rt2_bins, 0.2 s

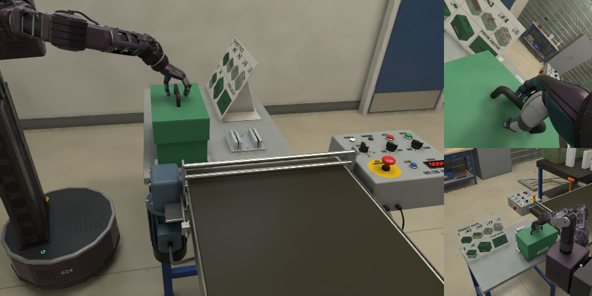R 535 -316 130, 2 -1 -100, 99 -14 2, 47, tips 13 8 105, 18 69 106, 4 66 105, -10 68 103, -24 71 92. Base. Camera 222 -1408 621, 35 76 -54, 92 -40 3

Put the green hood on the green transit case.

0 128 128 128 128 128 128 98 128 128 128 128 128 128 128 128 128 128 128 128 128 128 128 128 128 128
